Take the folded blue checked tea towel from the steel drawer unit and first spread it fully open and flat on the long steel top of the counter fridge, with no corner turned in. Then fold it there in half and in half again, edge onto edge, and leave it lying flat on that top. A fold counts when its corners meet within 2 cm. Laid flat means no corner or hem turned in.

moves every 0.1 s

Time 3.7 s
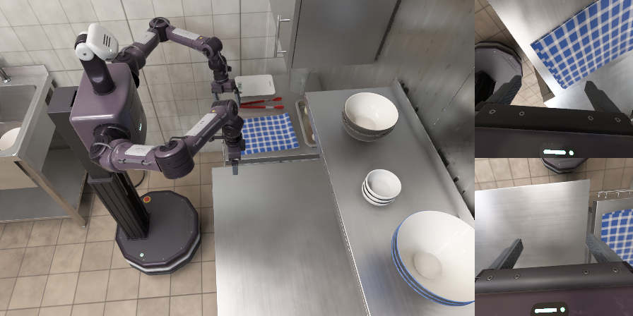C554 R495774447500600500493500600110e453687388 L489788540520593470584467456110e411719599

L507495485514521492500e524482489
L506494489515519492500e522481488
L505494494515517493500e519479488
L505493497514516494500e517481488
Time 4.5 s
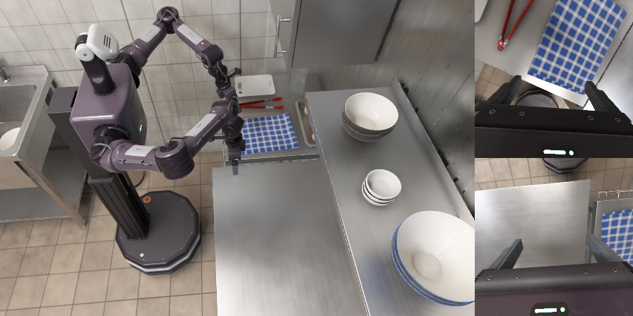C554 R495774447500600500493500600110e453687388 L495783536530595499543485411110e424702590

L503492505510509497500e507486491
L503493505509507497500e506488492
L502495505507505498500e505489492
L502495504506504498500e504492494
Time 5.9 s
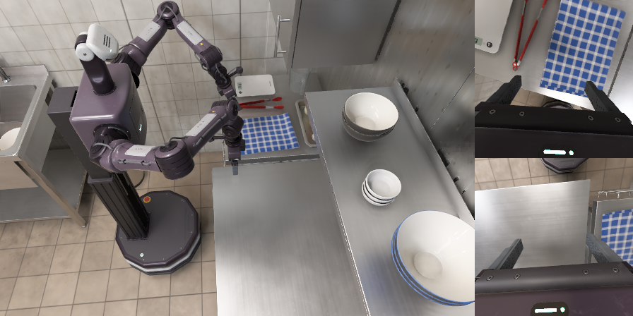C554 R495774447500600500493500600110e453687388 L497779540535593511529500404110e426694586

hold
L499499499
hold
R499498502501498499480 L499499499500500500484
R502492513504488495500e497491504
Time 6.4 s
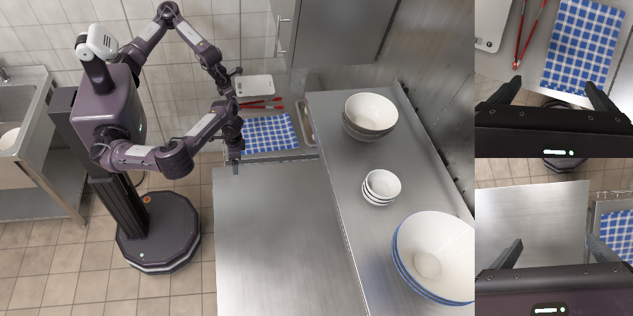C554 R495774448501600501489499599110e453687388 L497779540535593511529500404110e426694586

R505485525507478491460e494486503 L499499499500500499469
R506482530508474489500e495490501
R506482531508474488460 L498499500500500500467
R507482530507474488460
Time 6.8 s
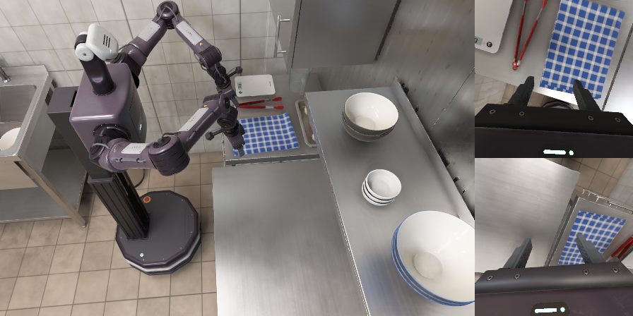C554 R498767460513598514456493589077e450682388 L497779540536593511529500404067e426694586

R507483529506474487460 L500499499500501500480
R507482530506475486468
R506483528506477486500e498497501
R503489517504486491500
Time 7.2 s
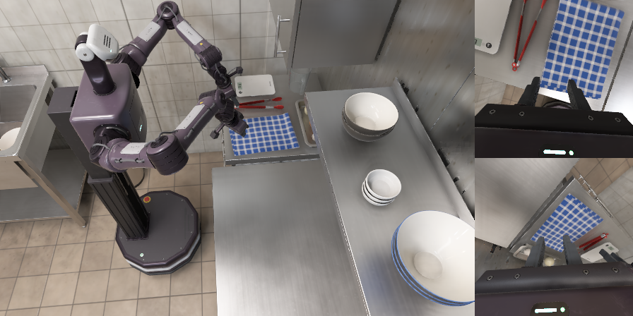C554 R502759474525592531423500563031e449681387 L498779540536593511529500404047e426694586

hold
hold
L499499499
hold
hold
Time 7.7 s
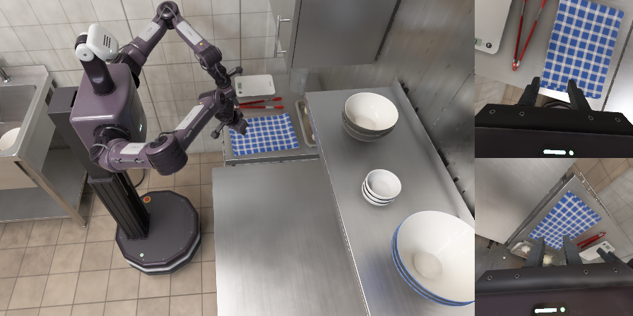C554 R502759475526591532422500562031e449681387 L498779540536593511529500404047e426694586

R497499499
hold
hold
hold
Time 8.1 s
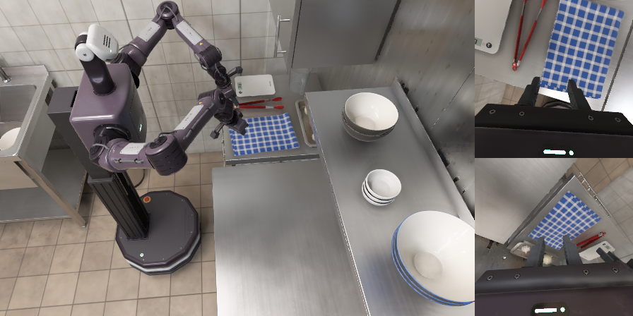C554 R501759475526591532422500563031e449681387 L497779540536593511529500404047e426694586

R499501499 L499501499
R499506499e502507502 L499506499e502506498
R499513499e501515502 L499513499e502514499
R499519499e502521502 L499519499e502520499
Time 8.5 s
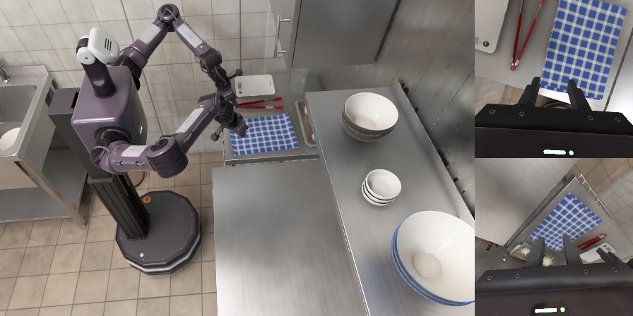C554 R502763475526591532422500563031e449684387 L497784539536593511529500404047e426697586

R499523499e503523502 L499523500e503522499
R499524499e503522502 L499523500e503521499
R498521499e502521502 L499520499e502520499
R498518499e501520502 L498518499e502520499
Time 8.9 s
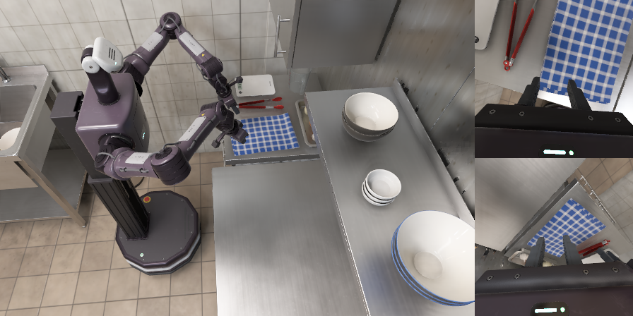C554 R502774475526591532422500563031e450693387 L498794539536593511529500404047e427707586

R498518499e501520502 L498518499e502520499
R498518499e502520502 L499518500e502519499
R499516499e501519502 L499516500e502518498
R499517499e501520502 L499517499e501519498
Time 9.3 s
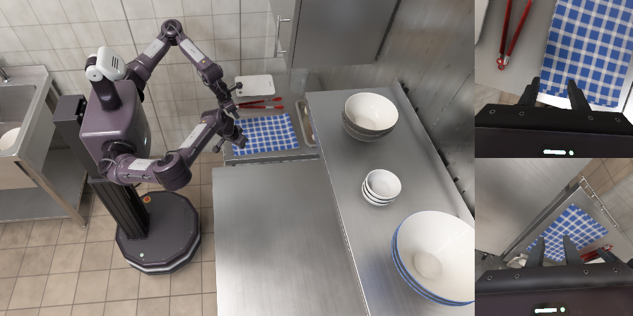C554 R502782474526591532422500563031e449701387 L497802540536593511529500404047e427715586

R499520500e502522502 L499520499e502521498
R499520500e502522502 L499519499e502521499
R499517499e501519502 L499516500e501519499
R499511499e499516502 L499511500e500516499
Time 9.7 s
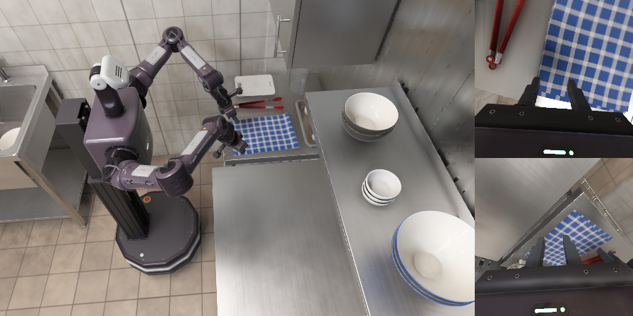C554 R502790475526591532422500563031e449710387 L497811540536593511529500404047e426724586

R498504499e500509502 L499504499
hold
hold
R499501499
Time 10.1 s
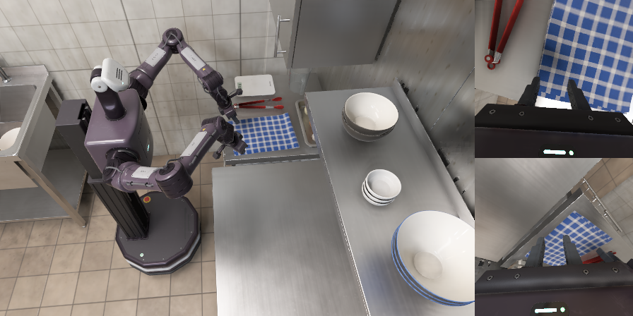C554 R501791474526591532422500563031e449712387 L497811539536593511529500404047e426726586

hold
L499501500
L498507500
L498514500
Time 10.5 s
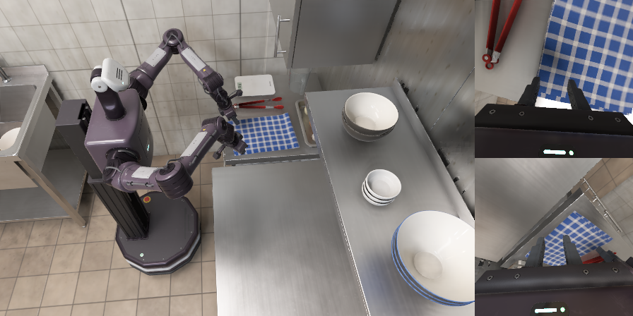C554 R501791474526591532422500563031e449712387 L497813540536593511529500404047e426727586

L498518500
L498517500
L499510500
L499503499
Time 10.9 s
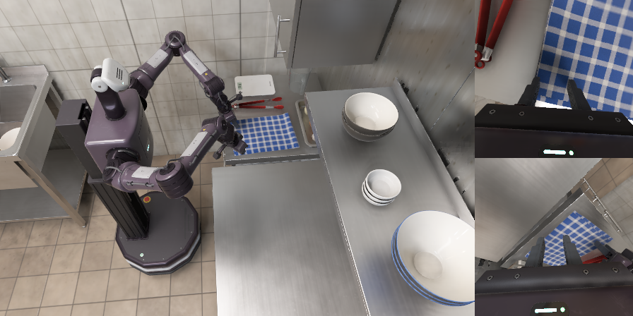C554 R501791475526591532422500563031e449713387 L497820540536593511529500404047e428730586

hold
hold
hold
L499501500
L499504500
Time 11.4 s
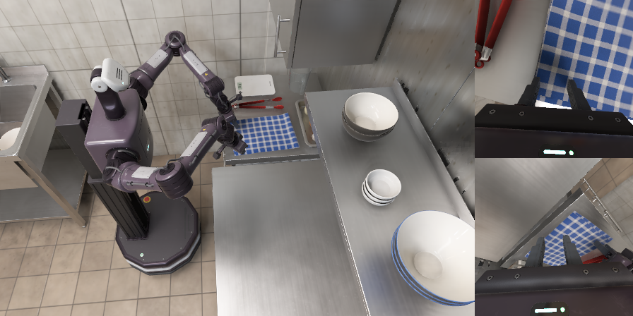C554 R501791475526591532422500563031e449713387 L497820540536593511529500404047e428730586

L499505500
L499505499
L499505499
L499505499
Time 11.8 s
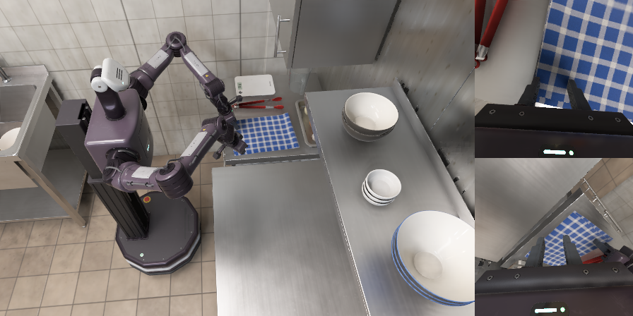C554 R501791475526591532422500563031e449712387 L497822540536593511529500404047e428731586

L499499499
hold
hold
hold
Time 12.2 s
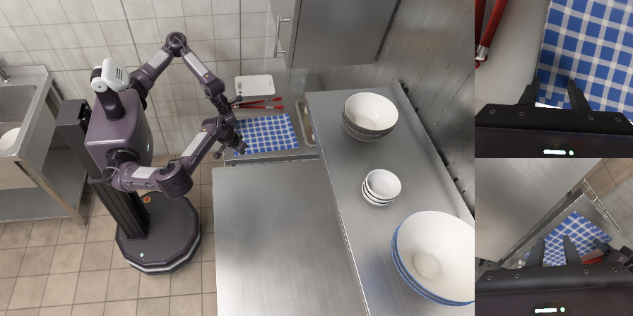C554 R502791475526591532422500563031e449713387 L497822540536593511529500404047e429731586

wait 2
L498500500
L498501500500500500490
L499501499500500500490
L499500499500500500490
hold
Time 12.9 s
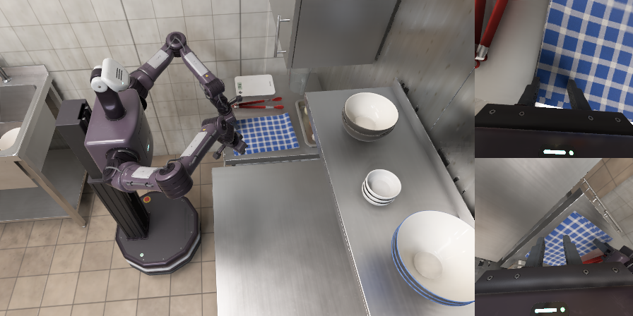C554 R501791474526591532422500563031e449713387 L497822540536593511529500404047e429731586

hold
L499501500500500500490
L499501500500500500490
L499500499500500500490
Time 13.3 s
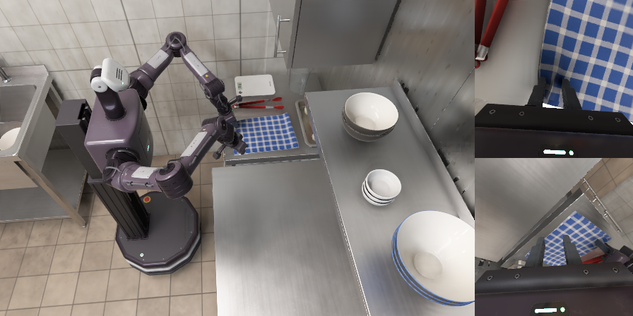C554 R501791474526591532422500563031e449713387 L497822540536593511529500404027e428731586

L499500499500500500490
L499501499500500500490
hold
L499500499499500500491
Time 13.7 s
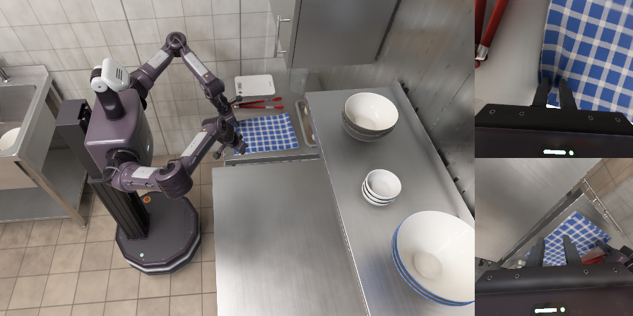C554 R501791474526591532422500563031e449713387 L497822540536593511529500404017e429731586

L499500499499500500491
L499501499500500500491
L499501499500500500493
hold
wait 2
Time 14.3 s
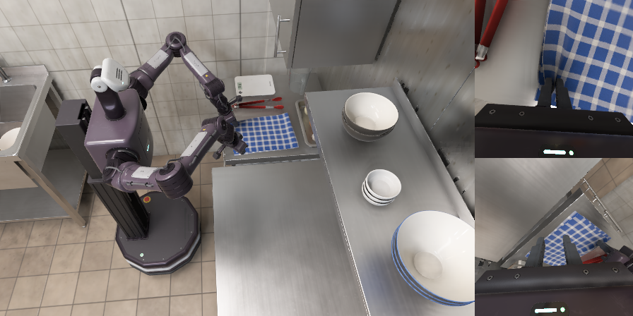C554 R501791474526591532422500563031e449713387 L497822540536593511529500404006e428731586

L499500500500500500495
hold
hold
hold
L502482497
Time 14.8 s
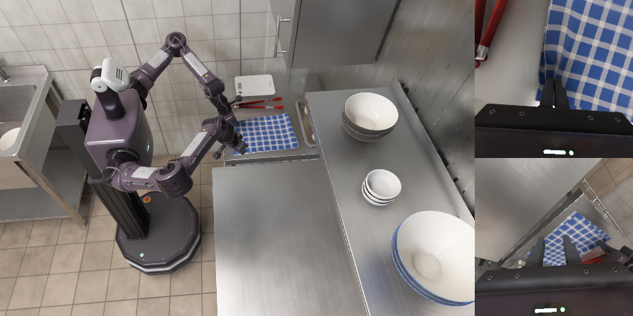C554 R501791474526591532422500563031e449713387 L497822540536593511529500404002e428731586

L506465493
L511465489
L515475486
L523488481
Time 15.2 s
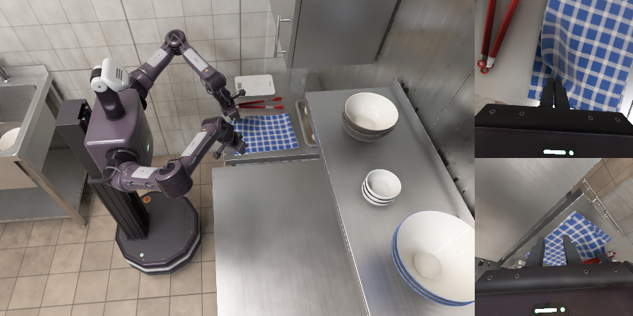C554 R501791475526591532422500563031e449713387 L502809536536593510529500404002e430726582

L528501477e527496471
L530507475
L529508476500500499512
L522506481
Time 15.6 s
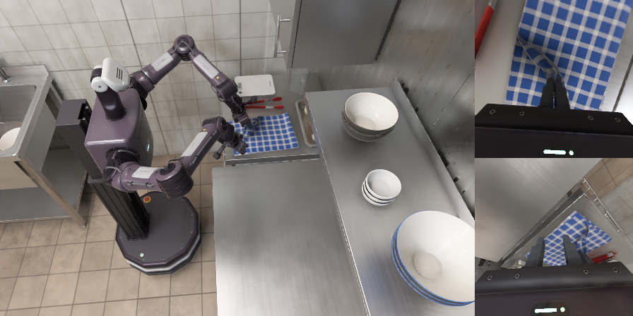C554 R502791474526591532422500563031e449712387 L516811525536593511529500404002e442726570

L514504488500500500535
L506501494
L501499498500500499500
hold
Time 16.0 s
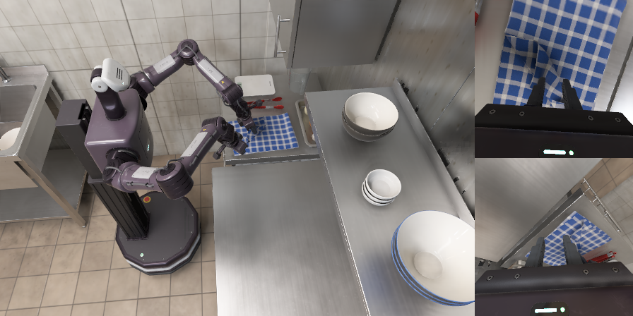C554 R501791474526591532422500563031e449712387 L520812522536593511529500404028e445727565

L499499501
hold
L498498501500500500510
L492489505
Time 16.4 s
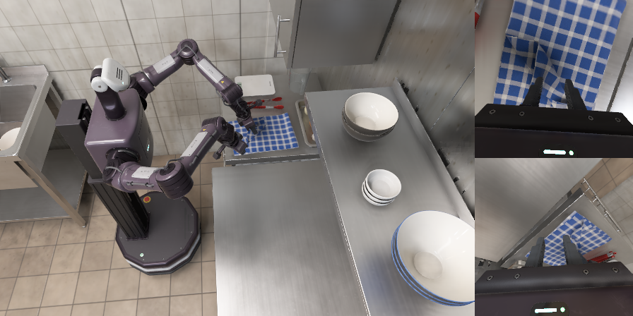C554 R501791474526591532422500563031e449712387 L520812522536593511529500404037e445726565

L484481511
L474482518
L466489524
L463500526e474500529
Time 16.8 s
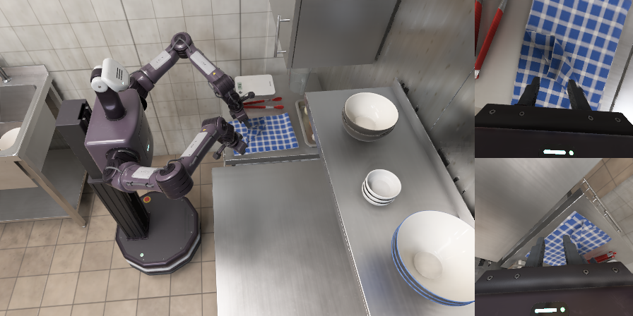C554 R501791474526591532422500563031e449712387 L511806528536593511529500404047e436724576

L464510525
L471518520
L479521514
L488513507
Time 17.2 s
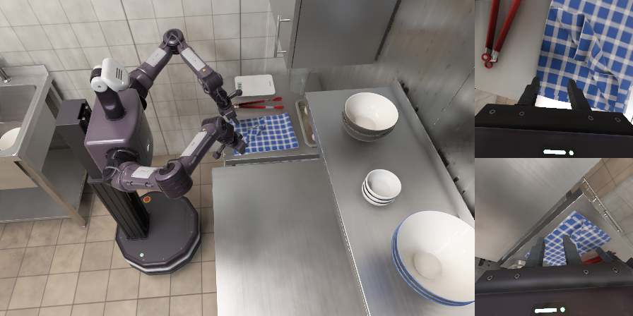C554 R501791475526591532422500563031e449713387 L497811538536593511529500404047e426727586

hold
hold
L499499499
L499501499
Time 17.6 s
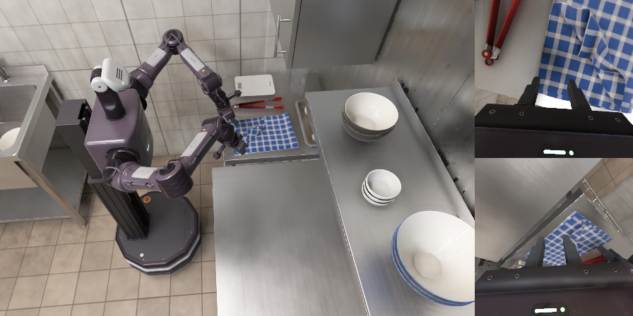C554 R501791474526591532422500563031e449713387 L496813539536593511529500404047e426728587

L499507499
L500513498
L501515497
L500515497
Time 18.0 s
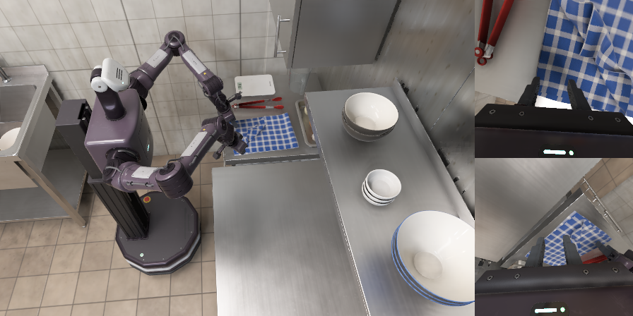C554 R501791475526591532422500563031e449713387 L496819539536593511529500404047e428730586

L499508498
hold
L499499499
L499499499
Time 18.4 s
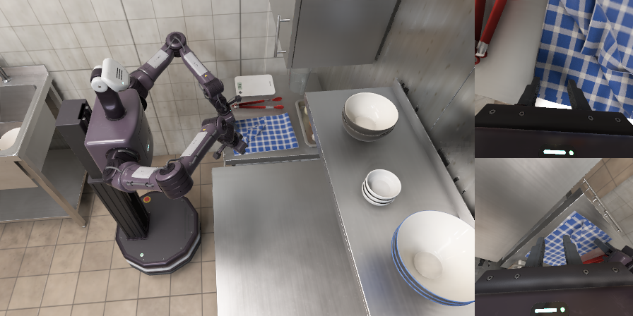C554 R501791475526591532422500563031e449713387 L496821539536593511529500404047e428731586

hold
L499501499
L499504499
L499505500
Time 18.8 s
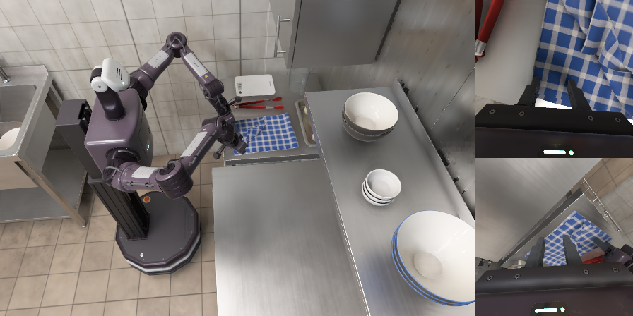C554 R501791474526591532422500563031e449713387 L496822538536593511529500404047e429731586

L499505500
L499499500
hold
hold
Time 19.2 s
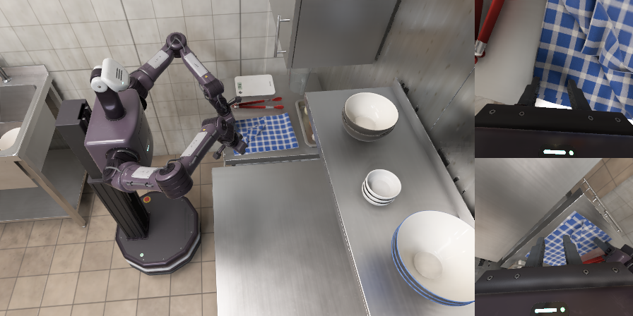C554 R501791474526591532422500563031e449713387 L496822538536593511529500404047e429732586

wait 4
L499501499500500500490
L499501499500500500490
L499500500500500500490
hold
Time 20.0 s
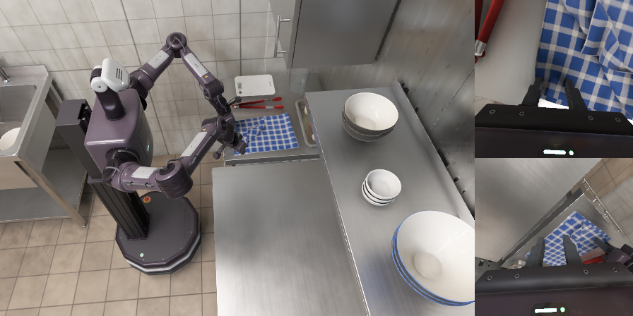C554 R501791474526591532422500563031e449713387 L496822539536593511529500404037e429732586

L499501499500500500490
L499501499500500500490
L499500499500500500490
hold
hold
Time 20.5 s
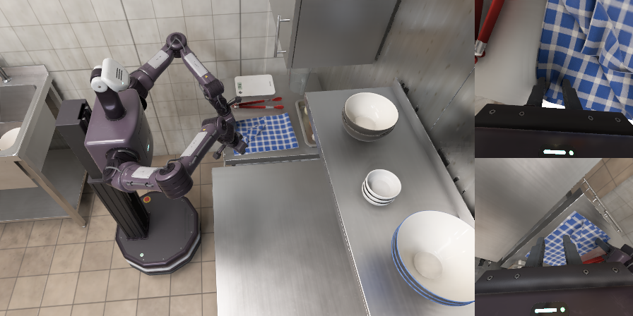C554 R501791474526591532422500563031e449713387 L496822538536593511529500404027e429732586

L499501500500500500490
L499501500500500500490
L499500499500500500490
L499500499500500500490
L499501499500500500490
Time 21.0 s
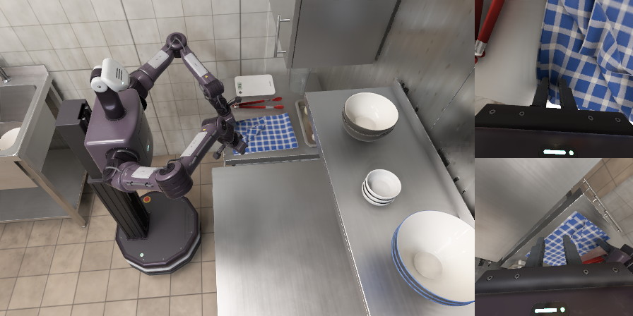C554 R501791474526591532422500563031e449713387 L496822538536593511529500404018e429732586

L499501500500500500491
L499500500500500500494
hold
hold
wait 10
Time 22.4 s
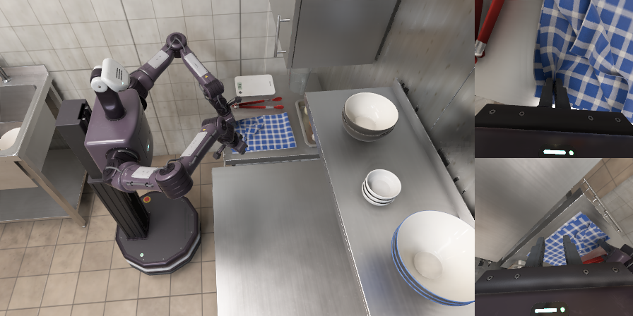C554 R501791474526591532422500563031e449713387 L496822538536593511529500404004e429732586

hold
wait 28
L503490500
L508479501
L511474500
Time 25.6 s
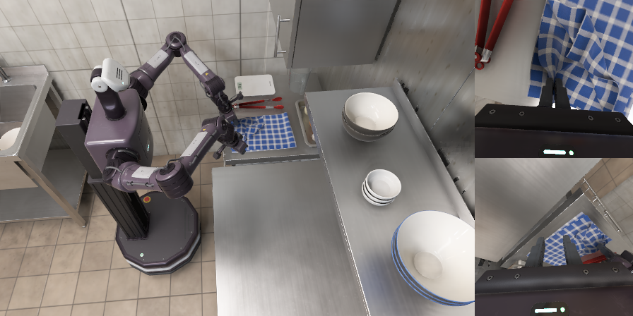C554 R501791475526591532422500563031e449713387 L499816539536593511529500404004e429730585

L509475500
L505484500
hold
hold
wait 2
